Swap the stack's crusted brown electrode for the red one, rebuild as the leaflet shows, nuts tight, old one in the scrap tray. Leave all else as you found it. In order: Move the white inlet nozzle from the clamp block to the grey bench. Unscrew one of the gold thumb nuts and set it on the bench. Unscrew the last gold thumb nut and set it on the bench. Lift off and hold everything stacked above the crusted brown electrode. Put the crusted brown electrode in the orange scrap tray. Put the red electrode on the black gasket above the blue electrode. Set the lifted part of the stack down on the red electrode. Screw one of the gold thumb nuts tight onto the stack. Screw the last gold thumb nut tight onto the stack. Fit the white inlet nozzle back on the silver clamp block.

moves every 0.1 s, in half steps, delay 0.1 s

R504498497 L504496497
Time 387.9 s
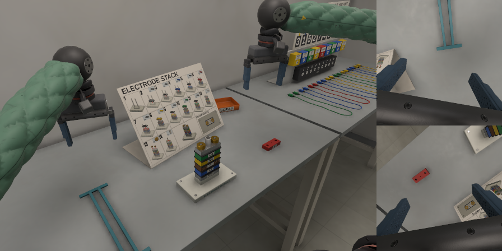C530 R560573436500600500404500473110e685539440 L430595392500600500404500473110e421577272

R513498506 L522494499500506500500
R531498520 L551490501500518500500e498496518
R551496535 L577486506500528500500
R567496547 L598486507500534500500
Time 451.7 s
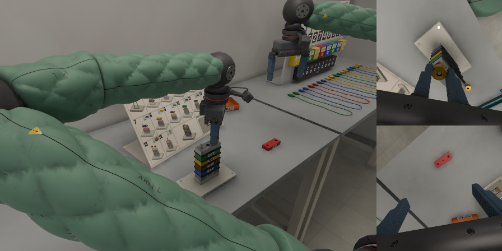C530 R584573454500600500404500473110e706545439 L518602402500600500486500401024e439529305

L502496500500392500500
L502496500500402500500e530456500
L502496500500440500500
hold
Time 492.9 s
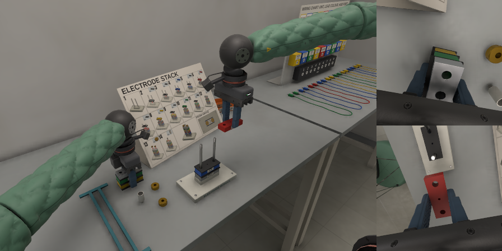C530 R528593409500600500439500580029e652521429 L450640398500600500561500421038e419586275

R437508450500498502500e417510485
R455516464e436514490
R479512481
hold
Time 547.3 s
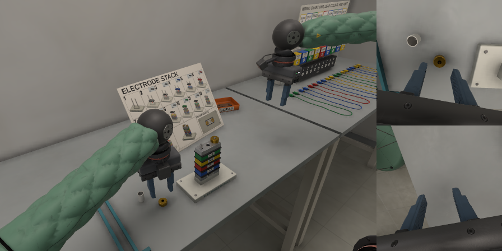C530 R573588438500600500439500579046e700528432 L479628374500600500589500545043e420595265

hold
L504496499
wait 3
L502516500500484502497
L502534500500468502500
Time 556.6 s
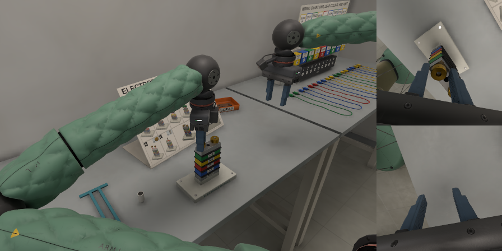C530 R573588438500600500439500579046e700528432 L507602394500600500507500600034e422576307

L504496497500390500500
L502494498500390500500
L502496500500390500500e502490502
L502498500500388500500
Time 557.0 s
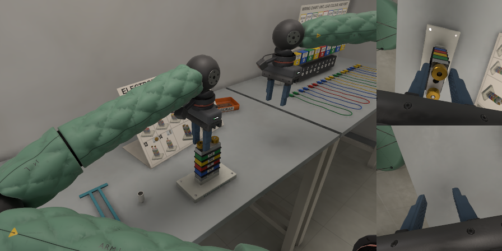C530 R573588438500600500439500579046e700528431 L507602394500600500431500572034e422574306

L504496497500390500500e504488503
L504496497500392500500
L502496500500388500500
L502498500500390500500e502490500
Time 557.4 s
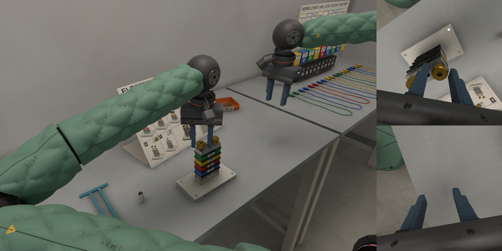C530 R573588438500600500439500579046e700528431 L508602394500600500400500497034e422571305

L502496498500392500500
L504496497500392500500
L504496499500388500500e503490504
L502496500500392500500
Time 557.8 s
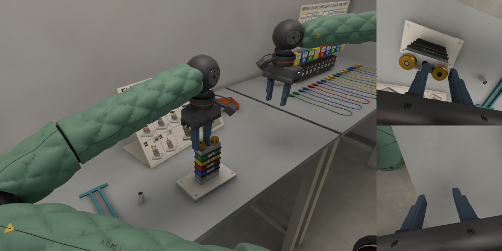C530 R573588438500600500439500579046e700528431 L508602394500600500435500424034e423569304

L502496498500392500500e504486499
L504498497500388500500
L504496497500390502500
L502498498500398500500
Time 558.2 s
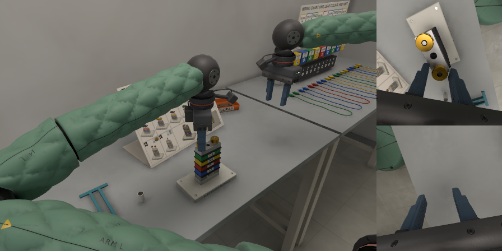C530 R573588438500600500439500579046e700528432 L508602394500600500512500401034e423566303

L502498498500436500500e500494498
hold
L504494499
L504496499500500500466
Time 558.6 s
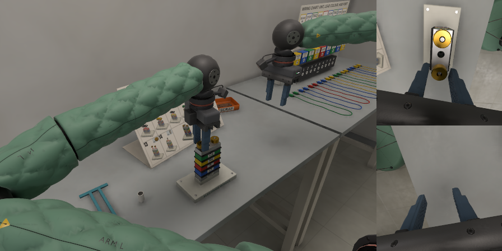C530 R573588438500600500439500579046e700528431 L508602394500600500548500412034e423565302

hold
hold
hold
hold
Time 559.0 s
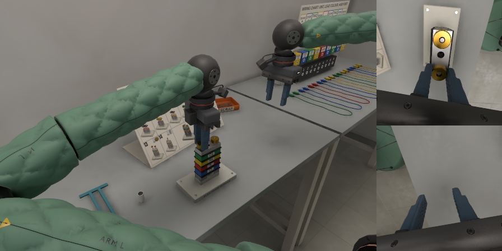C530 R573588438500600500439500579046e700528432 L508602394500600500548500412025e423565302

hold
L502498500500508500500
L502498500502546500500
L502498500502588500500
L502498500500606500500e500510512
L502498500500612502500
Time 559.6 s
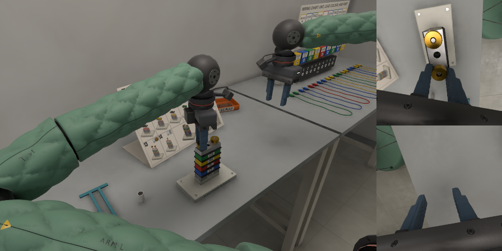C530 R573588438500600500439500579046e700528432 L508602394500600500517500401025e423567303

L502498500502612500500
L502498500500608500500e499510510
L502498500500608500500
L502498502502610500500
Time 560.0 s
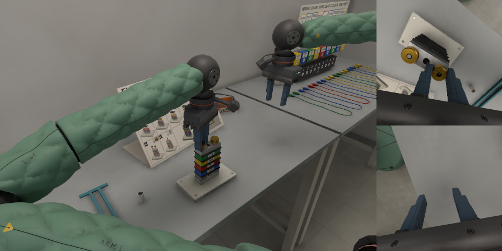C530 R573588438500600500439500579046e700528432 L508602393500600499438500421025e423569304

L502498502502612500500e499512510
L502498502502612500500
L502498502502608500500
L504498501502612500500e499512510
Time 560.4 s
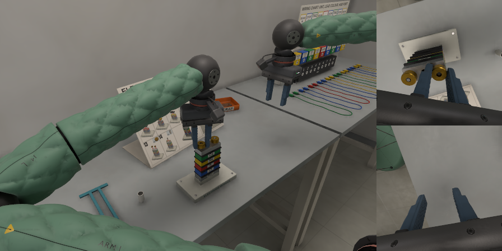C530 R573588438500600500439500579046e700528432 L507602393500600499400500492025e422571305

L504498501502612500500
L504498501502610500500
L504498501500612500500e499512510
L504498501500612500500
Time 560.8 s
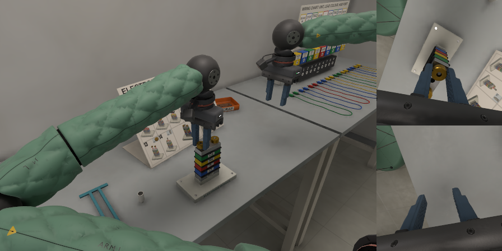C530 R573588438500600500439500579046e700528432 L507602393500600500427500568025e422574306

L504498501502612500500
L506498501500610498500e499512510
L506498499500610498500
L506498499502610500500e499512506
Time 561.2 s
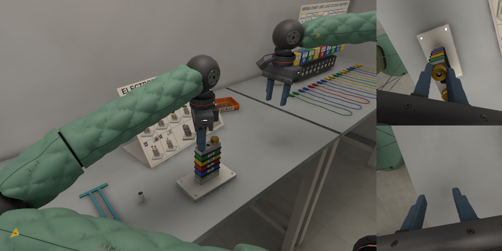C530 R573588438500600500439500579046e700528431 L507602394500600500501500600025e422576307

L506498499500610500500
L506498499500610498500
L506498499500610498500e499512506
L504498499500612500500
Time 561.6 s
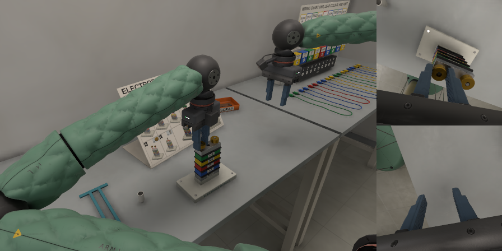C530 R573588438500600500439500579046e700528432 L507602394500600500574500567025e422578308

L504498497500610500500
L504498497500612500500e499514508
L504498497500612500500
L504498497500602500500e501510510
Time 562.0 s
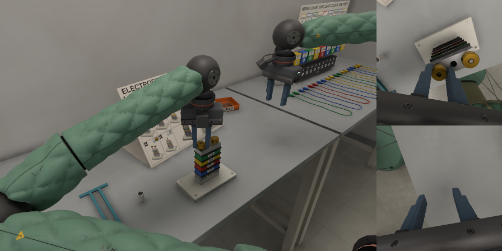C530 R573588438500600500439500579046e700528431 L507602394500600500599500490025e421580309

L504498497500564500500
hold
L504498497500504500500
hold
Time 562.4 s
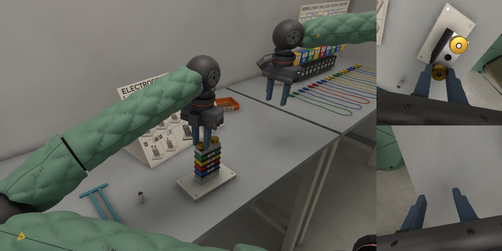C530 R573588438500600500439500579046e700528431 L508602394500600500583500444025e421581310

hold
L502498498500500500510
hold
hold
hold
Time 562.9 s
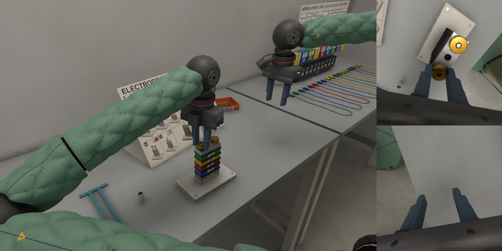C530 R573588438500600500439500579046e700528431 L508602394500600500582500443034e421581309

L504496499500492500500
L504496499500452500500
L504496499500412500500e500496502
L502496498500396500500
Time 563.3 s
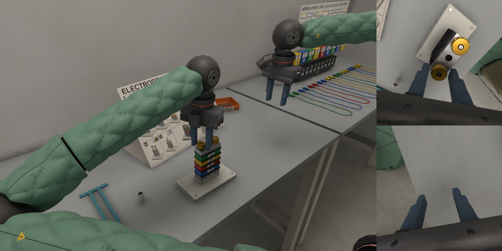C530 R573588438500600500439500579046e700528431 L508602394500600500590500457035e421581310

L502496498500390500500e502488498
L504498497500390500500
L504496499500392500500
L502496500500390500500e502492502
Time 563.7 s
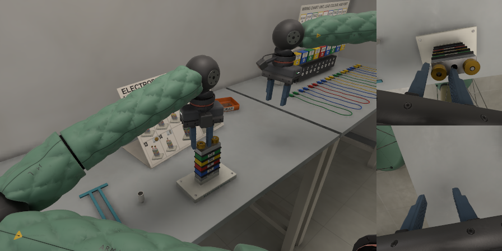C530 R573588438500600500439500579046e700528431 L508602394500600500589500545035e421578308

L502496498500390500500
L504496497500392500500
L504498497500390500500e502490502
L502498500500392500500
